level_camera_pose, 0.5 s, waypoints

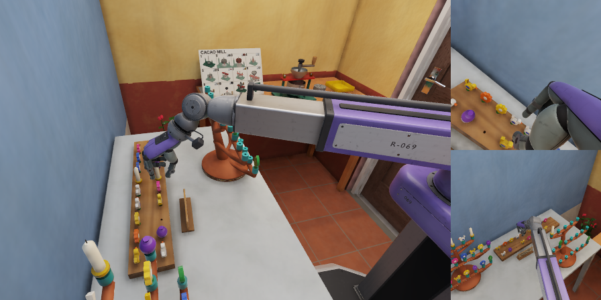R -169 473 508, -4 100 0, -96 -3 -26, 11, tips 15 27 122, 15 69 123, 6 36 87, -9 31 78, -18 32 70. Base. Camera 1468, 2 60 80, 100 -4 0
R458618377496600500404497474011t500500500i500500500m500500500r500500500l500500500 B500500500

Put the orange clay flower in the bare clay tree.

R443645351497600500404497474011m500500499l500500501
